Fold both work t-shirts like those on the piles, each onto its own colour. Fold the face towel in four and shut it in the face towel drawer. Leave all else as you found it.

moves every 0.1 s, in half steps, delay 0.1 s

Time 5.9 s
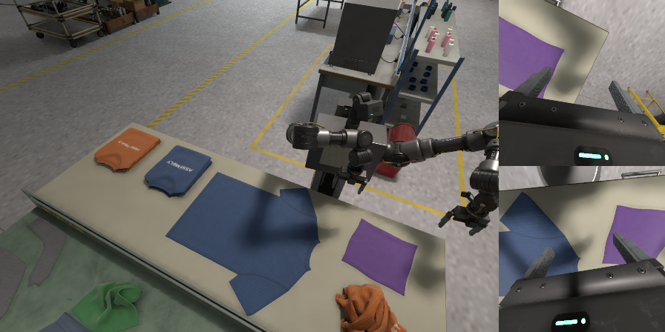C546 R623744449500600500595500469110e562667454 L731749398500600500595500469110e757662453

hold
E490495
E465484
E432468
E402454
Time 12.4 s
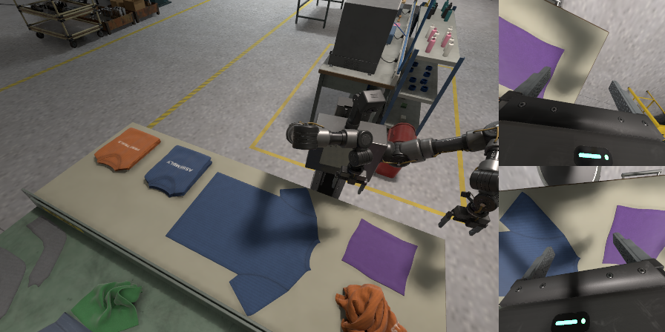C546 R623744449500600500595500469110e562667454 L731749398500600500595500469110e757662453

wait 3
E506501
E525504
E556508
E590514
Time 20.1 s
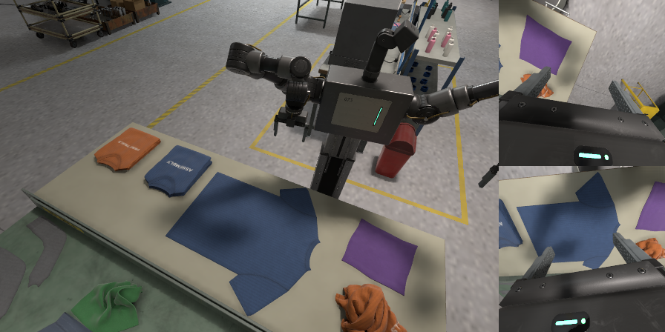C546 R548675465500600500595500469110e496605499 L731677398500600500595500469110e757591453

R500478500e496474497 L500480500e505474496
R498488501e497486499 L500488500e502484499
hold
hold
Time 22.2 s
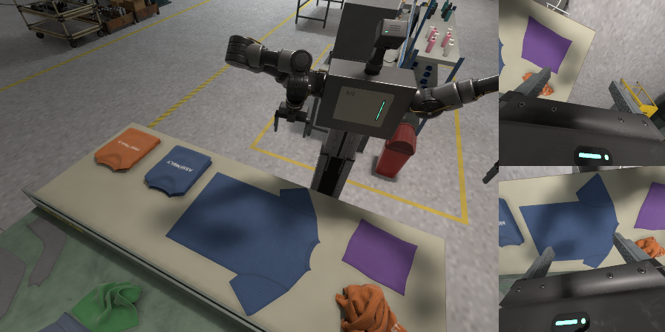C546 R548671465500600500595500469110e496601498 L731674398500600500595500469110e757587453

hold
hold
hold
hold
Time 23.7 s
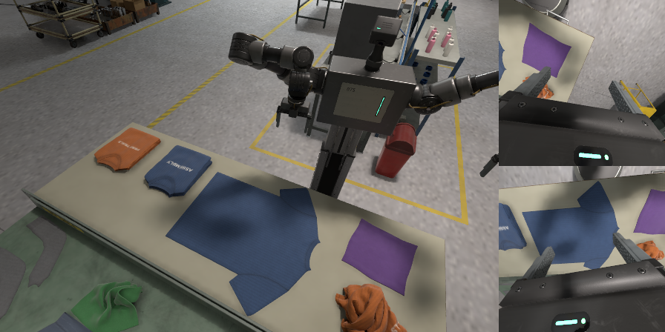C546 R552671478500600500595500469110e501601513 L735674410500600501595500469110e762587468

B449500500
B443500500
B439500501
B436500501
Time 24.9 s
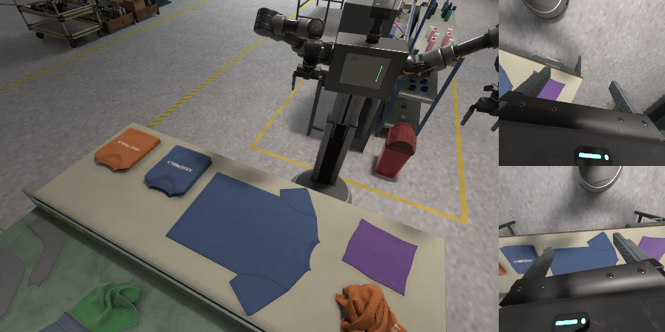C546 R578671557500600500595500469110e527601594 L761674490500600500595500469110e789587549

B434500500
B439500500
B443500500
B448500500
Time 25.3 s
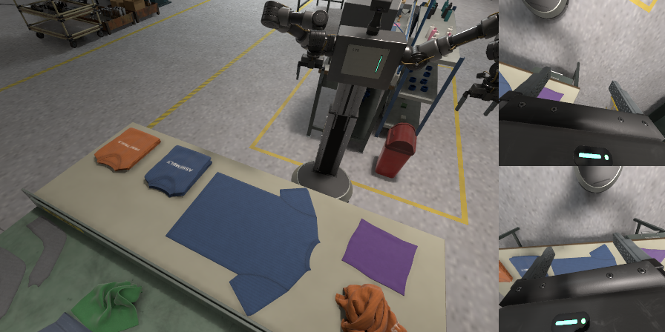C546 R587671584500600500595500469110e536601619 L770673517500600500595500469110e797587575

B454500500
B460500500
B465500500
B472500500
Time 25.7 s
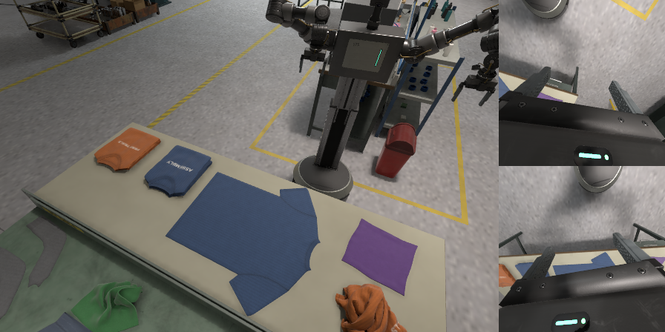C546 R594671604500600500595500469110e541601636 L777674537500600500595500469110e803587592

B480500500
B487500500
hold
hold
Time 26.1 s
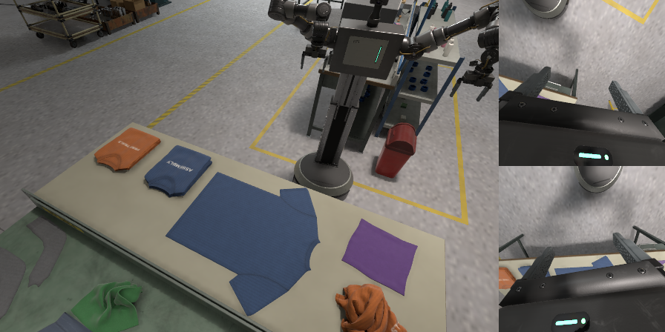C546 R596671610500600500595500469110e543601642 L779673543500600500595500469110e805587598

hold
hold
hold
hold
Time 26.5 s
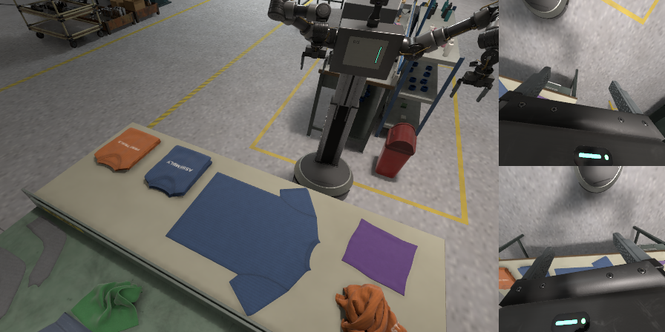C546 R595671609500600500595500469110e543601642 L778674542500600501595500469110e805587598

hold
hold
hold
E498500
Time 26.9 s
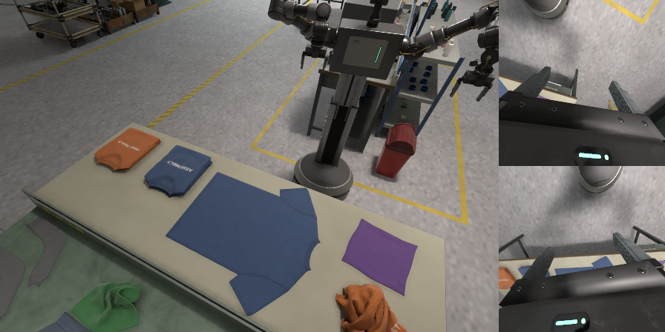C546 R595671609500600500595500469110e543601642 L778674543500600500595500469110e805587598

E484500
E460500
E438500
E433500
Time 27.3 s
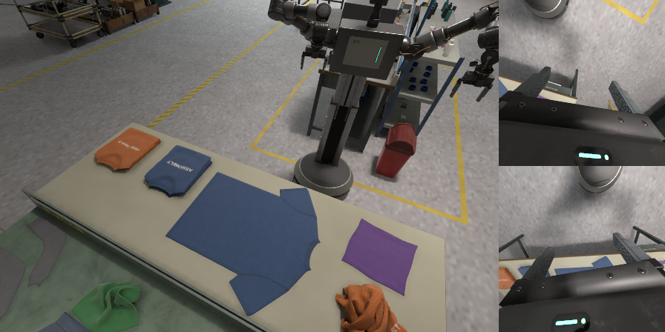C546 R595671609500600500595500469110e543601642 L778674542500600500595500469110e805587598

E451500
hold
hold
hold
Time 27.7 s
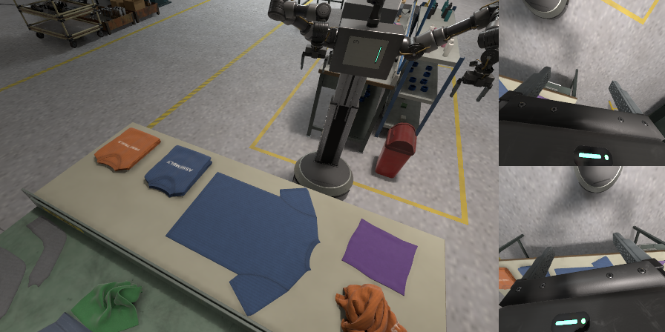C546 R595671609500600500595500469110e543601642 L778674542500600500595500469110e805587598

hold
hold
hold
hold
B502500496
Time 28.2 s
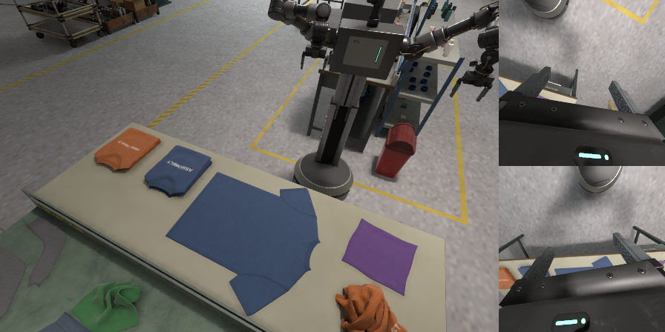C546 R595671609500600500595500469110e543601642 L778674542500600500595500469110e805587598

B506500488
B511500478
L496500496 B515500469
L493500493 B520499460
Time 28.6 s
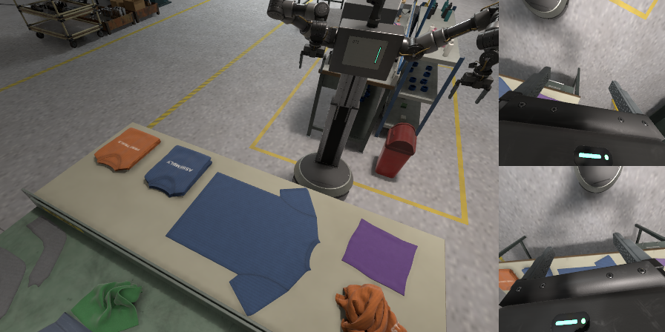C546 R591671611500600500593500464110e540601646 L770674534500600500593500463110e799587587

R494502497 B524499451
L494500498 B529499444
B531498439
R499500502 B534498431
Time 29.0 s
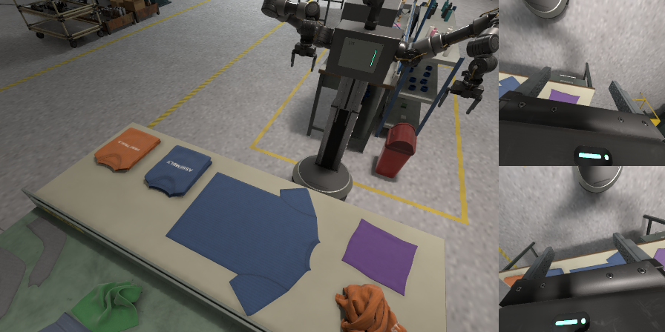C546 R576671618500600500584500446110e534601660 L736674507500600500584500446110e779587558

B537497427
B539497425
L496498500 B540497421
B540497421
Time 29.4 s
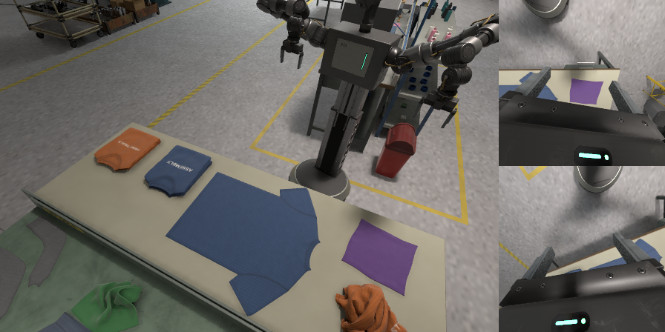C546 R561671627500600500572500431110e528601680 L696674487500600500572500430110e744587525

B541497420
B541497420
R501500504 B540497420
B538497424
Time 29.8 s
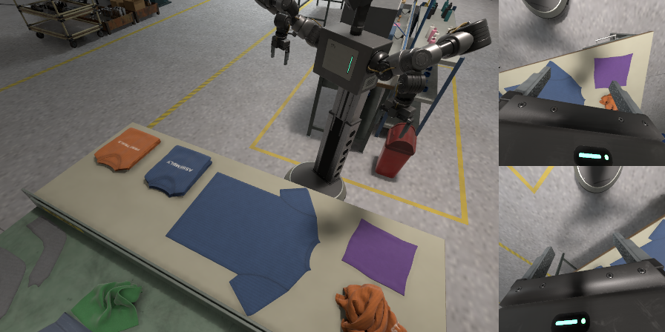C546 R545671645500600500551500414110e528601702 L637674473500600500550500414110e699587499

B536497428
B535497432
B531498440
L504500502 B528498448
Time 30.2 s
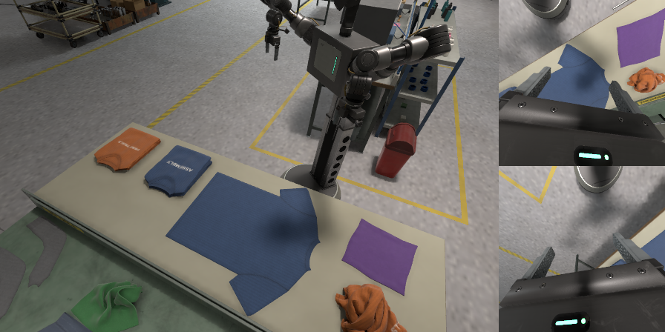C546 R537671659500600500535500406110e531601720 L597674474501600500534500406110e657587487

R504498500 B524498453
B520499460
B515499471
L506498501 B510499479
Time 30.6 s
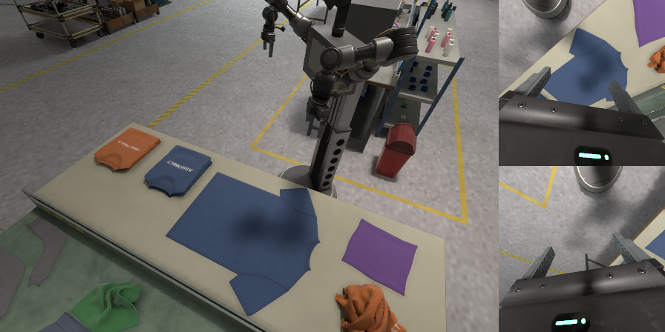C546 R533671669500600500523500403110e535601730 L571674478501600500523500403110e632587483

R504498499 B505499488
L508498498 B503499497
B505499507
R501500498 B511499518
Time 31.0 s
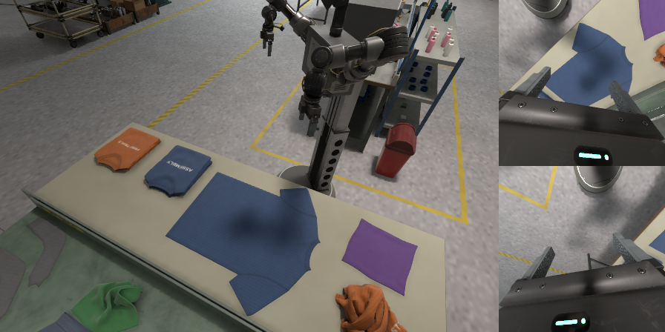C546 R533671670500600500522500402110e534601731 L568673478500600500521500402110e629587483

B517500530
R490502494 L493504495 B523500542
L495504495 B529501552
B533501561
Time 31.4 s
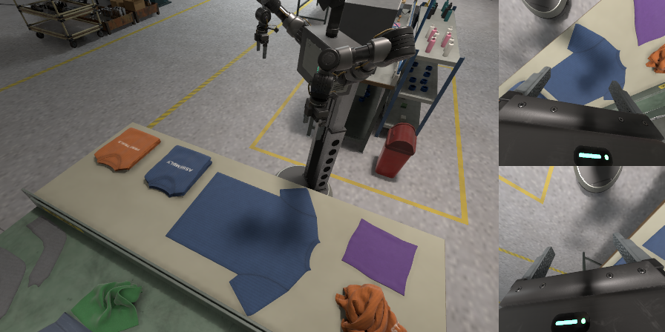C546 R519671656500600500532500405110e514601718 L574673470500600500531500405110e634587481

R501500496 B537502570
L506500498 B541503576
B545503581
B546504581
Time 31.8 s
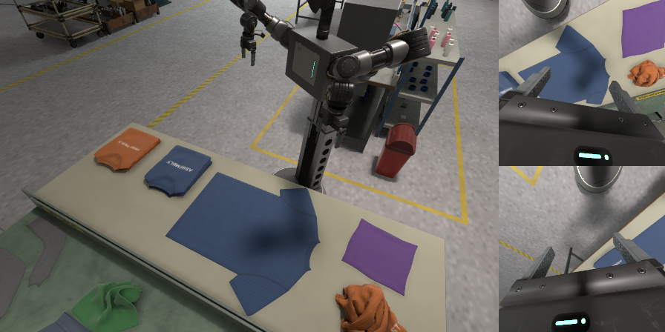C546 R496671623500600500553500415110e481601686 L593673454500600500553500415110e647587479

B547504585
B547504585
B546504581
R506498500 L506500502 B546504580
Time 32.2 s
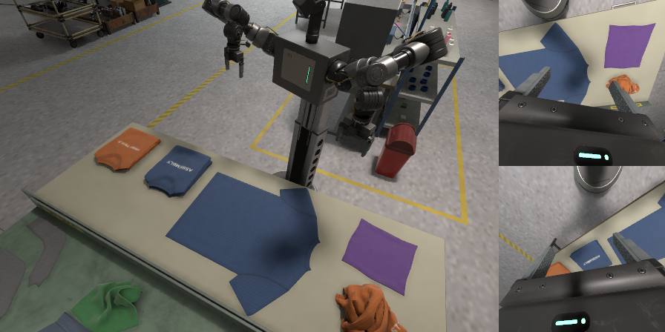C546 R481672587500600500570500429110e450601641 L613674444500600500570500428110e663587481

R504498499 B544504574
B541504570
B536503561
B532503553
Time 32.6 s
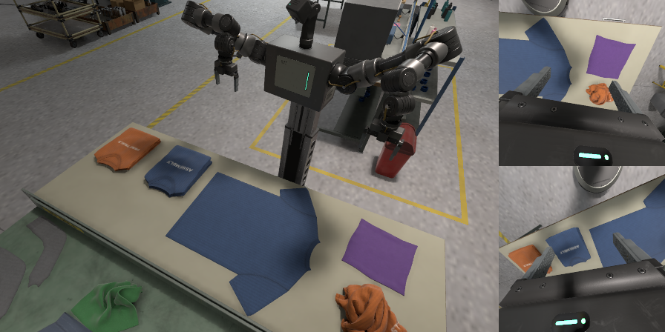C546 R475671550500600500584500445110e434601596 L635674438500600501583500445110e675587485

L501498505 B527502544
R502498508 B522502536
L499498504 B516502525
L498498503 B510501516
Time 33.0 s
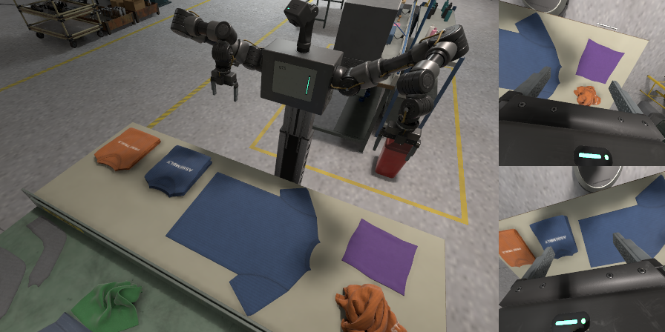C546 R476671530500600500590500456110e429601571 L647674437500600500589500455110e681587488

R496500505 L496498502
hold
R499498507
hold
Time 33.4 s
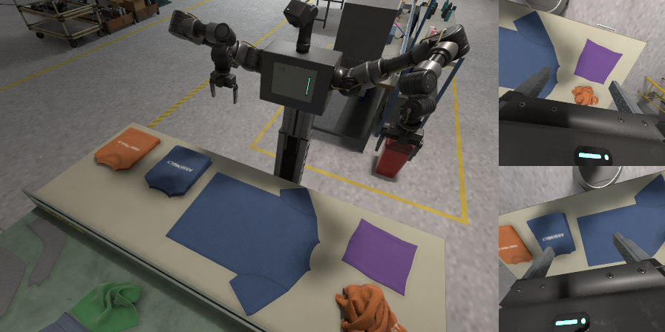C546 R475671530500600500590500456110e428601570 L646673438500600500589500455110e681587488

hold
hold
hold
hold
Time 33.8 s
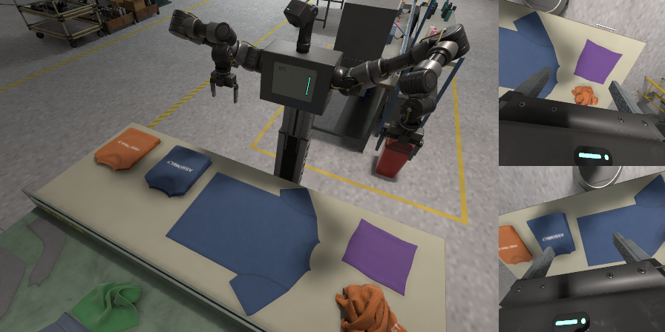C546 R475671529500600500590500456110e428601570 L647674437500600500590500455110e681587488

hold
hold
hold
B500500500 E503502
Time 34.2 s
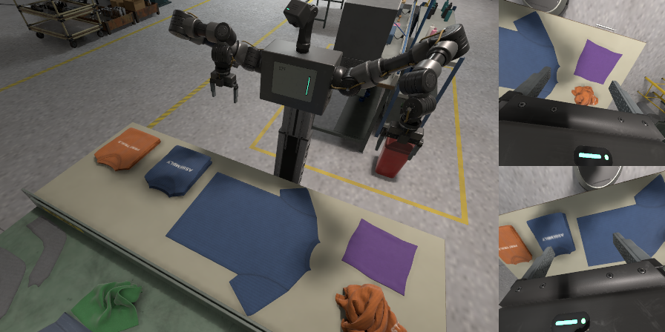C546 R475671530500600500590500456110e428601570 L647674438500600500590500456110e681587488

E521511
E550526
E578540
E591546
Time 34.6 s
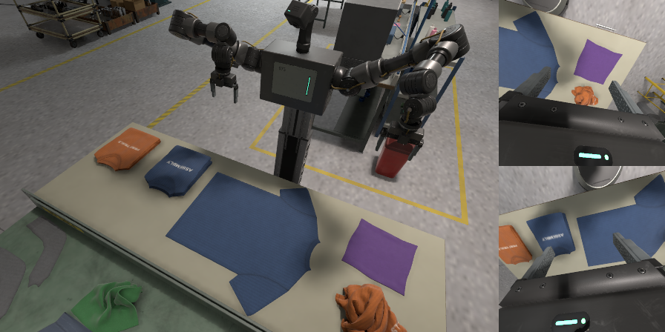C546 R475671530500600500590500456110e428601570 L647674437500600500590500456110e681587488

E580540
E552526
hold
hold
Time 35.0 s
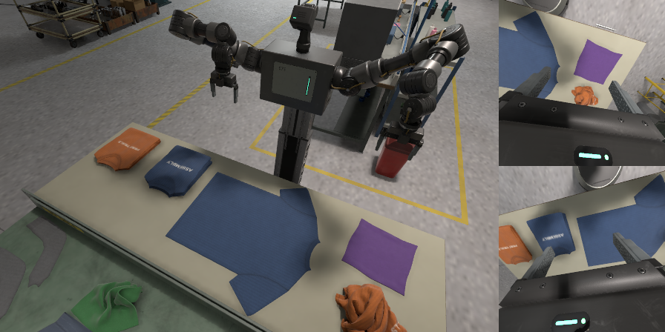C546 R475671530500600500590500456110e428601570 L647674437500600500590500456110e681587488

hold
hold
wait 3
R500506500e500508500 L500508500e500508500
R500518500e500518500 L500518500e500518500
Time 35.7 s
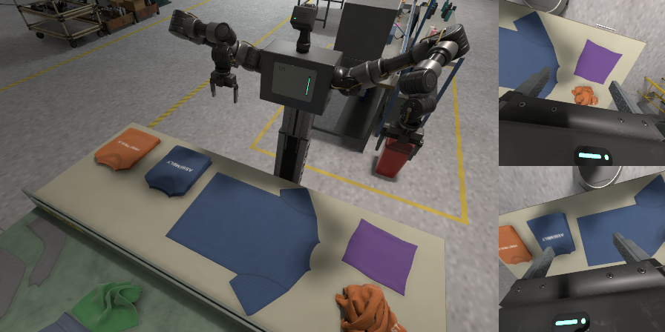C546 R475672530500600500590500456110e428602570 L647674437500600500590500456110e681587488

R500532500e500532500 L500532500e500532500
R500544500e500542500 L500542500e500542500
R500554500e499552498 L500554500e501550497
R500558500e498554496 L500558500e503554496
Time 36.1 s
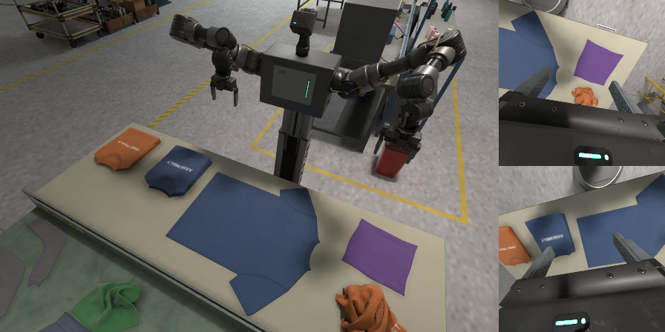C546 R475679530500600500590500456110e428610569 L647681437500600500590500456110e681595488

R500552500e499550498 L500554500e503550496
R500546500e499546498 L500546500e502546499
R500540500e500542500 L500540500e498542501
R500542500e501544502 L500540500e498542501
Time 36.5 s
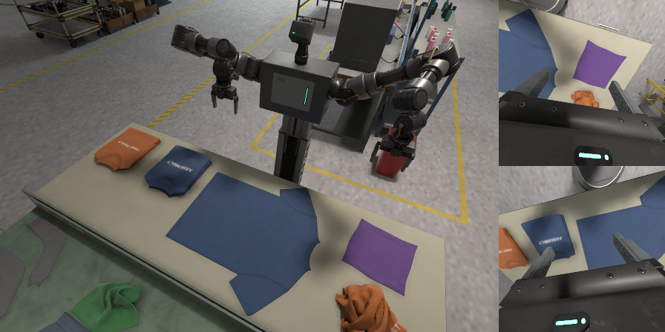C546 R475689530500600500590500456110e428619569 L647692437500600500590500456110e681605487

R500546500e500546500 L500544500e500546500
R500548500e500548500 L500548500e502548499
R500546500e500546500 L500546500e500546500
R500542500e501544502 L500542500e498544501
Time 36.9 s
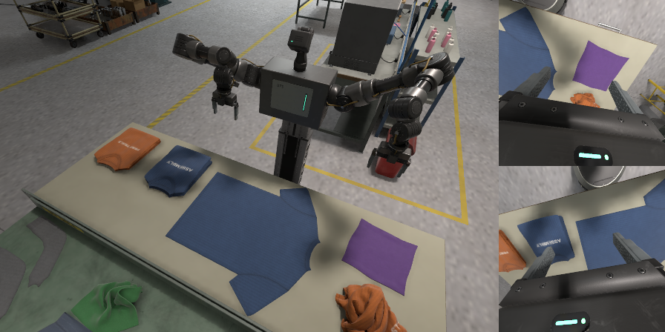C546 R475698530500600500590500456110e428629569 L647701437500600500590500456110e681614487

R501546502e500546500 L500544500e500546500
R499546503e500546500 L498544501e500546500
R498544501e500544500 L500544500e500544500
R500542500e500542500 L500542500e500542500
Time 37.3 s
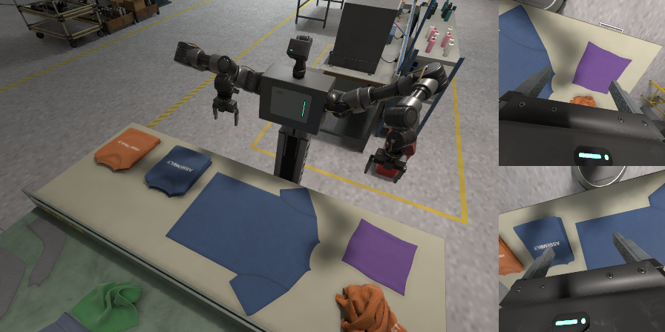C546 R475707530500600500590500456110e428638569 L647710437500600500590500456110e681623487

R500536500e501540502 L500536500e499540503
R500524500e504530505 L500524500e496530506
hold
hold
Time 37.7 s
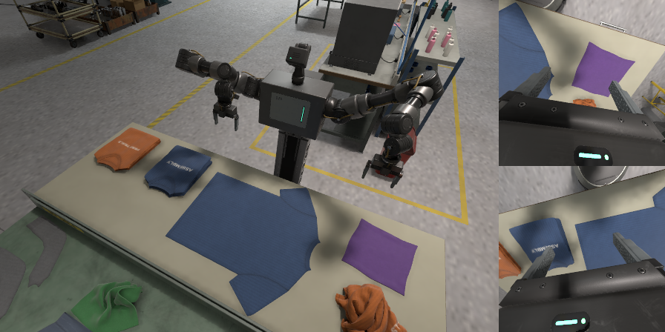C546 R475714529500600500590500456110e428644570 L647716437500600500590500455110e681629488

hold
hold
hold
hold
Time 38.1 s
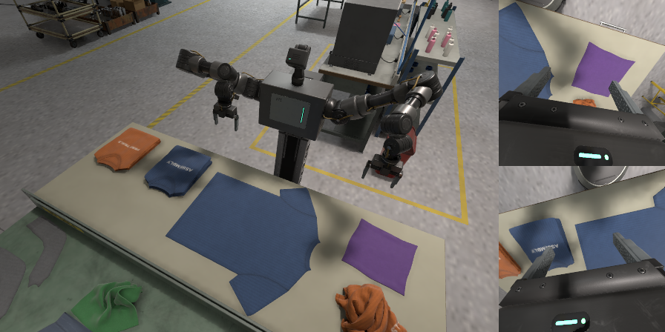C546 R475714530500600500590500456110e428644570 L647716437500600500590500456110e681629488

L501502502
L504504503
L512508505499500503500
L519514506500500504500
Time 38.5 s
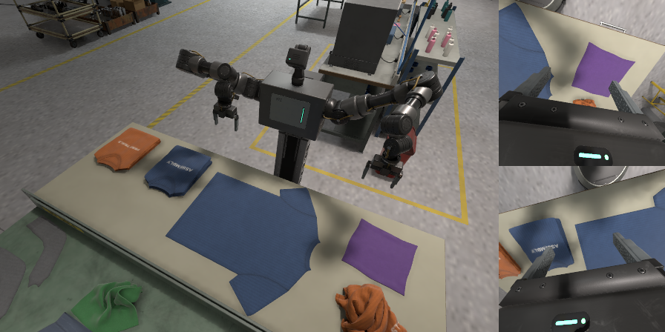C546 R475714530500600500590500456110e428644570 L647716438500600500590500455110e682630489

L525522510502502508500
L529532515501502511500
L531542518502504513500
L527550523502506513500
